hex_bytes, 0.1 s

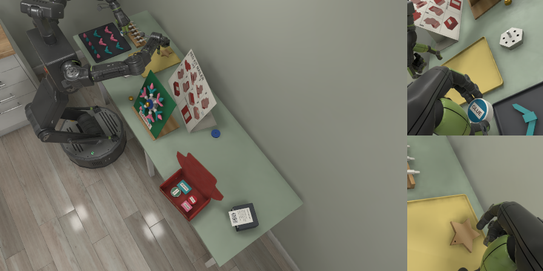R -142 1498 1449, -1 100 0, 30 0 95, 43, tips 15 6 122, 15 84 117, 6 44 75, -10 40 67, -22 39 60. L -404 1458 1543, 0 100 0, -67 0 75, 33, tips 16 -23 124, 24 -70 126, 6 -71 125, -10 -43 56, -22 -42 51. Base. Camera 2444, 9 88 47, 100 -10 0

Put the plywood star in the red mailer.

7DC8788617FC8088639AB8018157E18007F57EC800800800800800800800800800800800800800800800CFF800800800800800800800800800800800800800800800800800800
